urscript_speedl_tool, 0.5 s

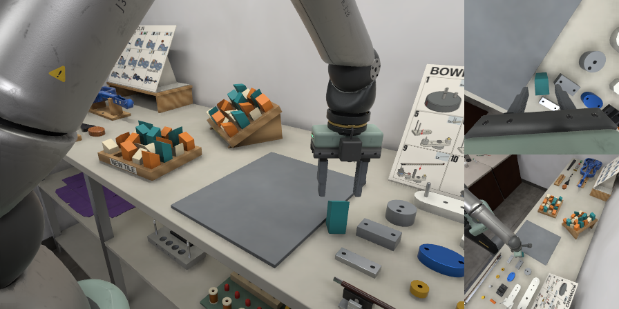R 189 314 526, 0 100 0, 100 0 -8, 54. Base. Camera 406, -2 41 91, 100 4 0

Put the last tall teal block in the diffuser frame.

speedl(in_tool([-0.001, 0.000, 0.056, 0.00, 0.00, 0.00]), a=5)
rq_move(130)
set_base([0.000, 0.000, 0.000])
